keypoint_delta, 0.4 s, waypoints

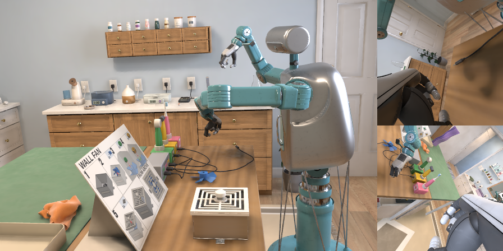R 207 208 2072, -8 99 15, -87 0 -50, 16, tips 17 25 107, 17 69 108, 6 44 74. L 83 498 1733, -25 94 22, -68 -1 -73, 14, tips 17 -27 107, 17 -67 108, 7 -44 74. Base. Camera 580, -1 25 97, 100 5 0

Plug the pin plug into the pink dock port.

R500500500t500500500i500500500m500500500 L574512520531500540541499508t500500500i500500500m500500499 B500500500
